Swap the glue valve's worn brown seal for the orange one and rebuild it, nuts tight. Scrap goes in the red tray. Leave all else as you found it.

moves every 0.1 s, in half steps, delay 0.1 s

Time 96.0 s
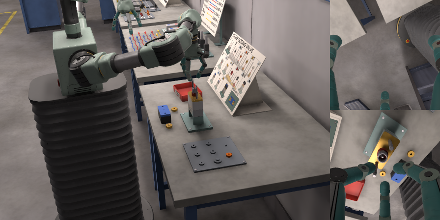C527 R518657642500600500402500482036t500473646i522513646m478513646e494604576 L442631759500600500526500403142t500582647i571459647m429459647e376574786

R501566497
R499568498
R497562499
R497548499
R496534497
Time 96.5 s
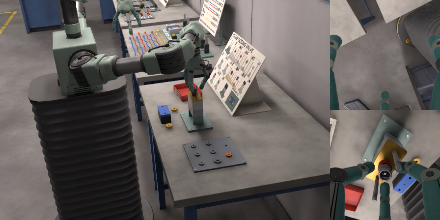C527 R519670642500600500402500482039t500472646i524514646m476513646e496612575 L441631759500600500526500403142t500582647i571459647m429459647e376574786

R496518497
hold
hold
R499500498
hold
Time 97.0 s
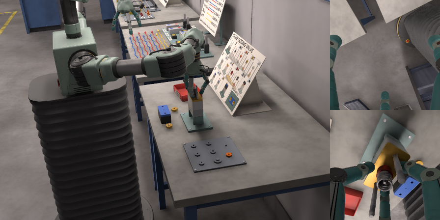C527 R519675641500600500402500482039t500472646i524513646m476513646e497615575 L441631759500600500526500403142t500582647i571459647m429459647e376574786

Rt500504500i497499500m503499500
Rt500510500i496498500m504498500
Rt500507500
Rt500505500i496498500m504498500
Rt500499500i496498500m504498500
Ri496498500
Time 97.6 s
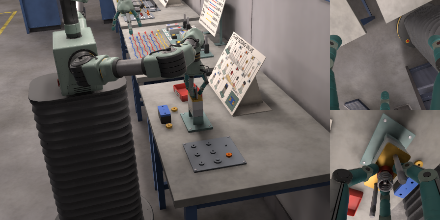C527 R519675641500600500402500482028t500479647i519512646m481511646e497615575 L441631759500600500526500403142t500582647i571459647m429459647e376574786

Rt500501500i500499500m500499500
Rt500505498i496498498m504498498
Rt500508497i492496496m508496496
Rt500509497i491495496m509495496
Rt500508497m509495496
hold
R496498497
R496488497
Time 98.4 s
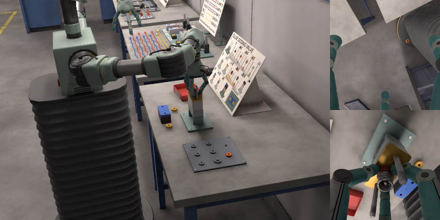C527 R520675642501600500402501482024t500481646i517510646m482510646e497615575 L442631759500600500526500403142t500582647i571459647m429459647e376574786

R496476497
R497452499
R497434499
R497422499
R497420499
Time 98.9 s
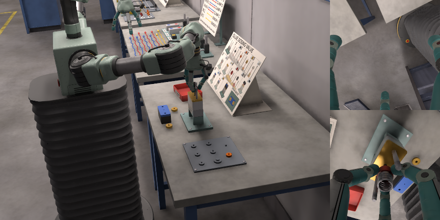C527 R519667641500600500402500482023t500481646i517510646m482510646e496611575 L442631759500600500526500403142t500582647i571459647m429459647e376574786

R498432505
R499448519
R497464545
R496474573
R495484599
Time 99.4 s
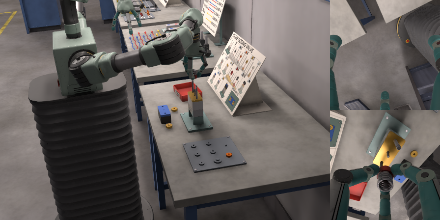C527 R519655646500600500402500482023t500481646i517510646m482510646e495603578 L441631759500600500526500403142t500582647i571459647m429459647e376574786

R492496614
R491520612
R493544600
R495576578
R496600559
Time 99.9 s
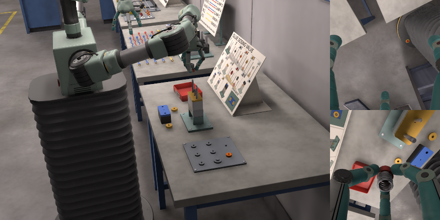C527 R518659669500600499402500482023t500481646i517510646m482510646e500603600 L441631759500600500526500403142t500582647i571459647m429459647e376574786

R495620537i491497496
R496628523
R498632508
R497632504
R497622499
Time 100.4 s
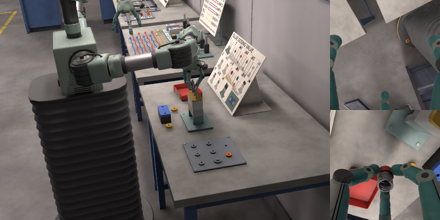C527 R518686677500600500402500482023t500481646i517511646m482510646e504620608 L442631759500600500526500403142t500582647i571459647m429459647e376574786

R497606499
R498580496
R498558496
R498536496
R499524498
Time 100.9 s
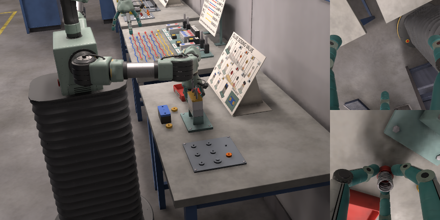C527 R518706677500600500402500482023t500481646i517511646m482510646e504634609 L441631759500600500526500403142t500582647i571459647m429459647e376574786

R499512498
hold
hold
Rt500505498i494496497m507497497
R498496496t500502499i498499499m502499499
R498486496t500499500i501500500m499500500
